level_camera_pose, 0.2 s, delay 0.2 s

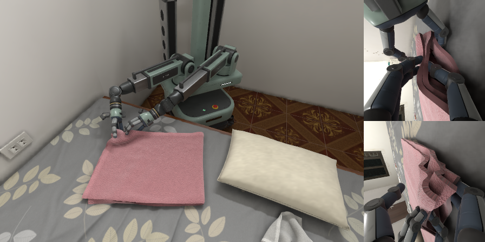R -318 726 571, 15 47 -87, -8 88 46, 72, tips 0 -48 146, 12 41 148, -12 41 148. L -266 717 595, -79 28 -55, 23 96 16, 2, tips 0 9 146, 12 -9 148, -12 -12 146. Camera 775, 1 73 69, 100 -1 0
R421682393515547413492588546072t500500500i500500500m500500500 L433679399421528445523596516002t500500500i500500500m500500500

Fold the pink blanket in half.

R421682392515547413492588546108t500497500i500533494m500533494 L434677398420522444518597513000t500471483i500525486m500520491
